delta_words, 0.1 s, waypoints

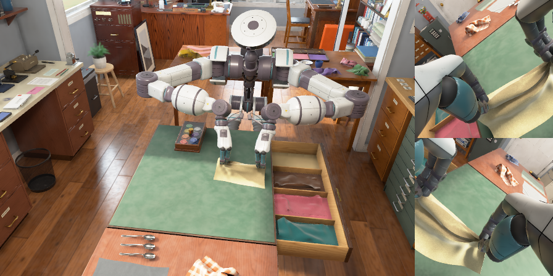R 86 960 1269, 0 100 0, -3 -1 -100, 0, tips 22 53 151, 25 71 154, 6 66 152. L 250 960 1240, 0 100 -1, 24 1 97, 0, tips 20 -54 151, 25 -70 154, 5 -65 153. Base. Camera 1849, 0 55 84, 100 0 0

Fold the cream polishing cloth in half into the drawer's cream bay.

R left 1 up 17 tipaway 0t504529486i504475489m500493496 L up 18 away 1 tipaway 0 open 1t506470485i504524490m502509496 B500500500
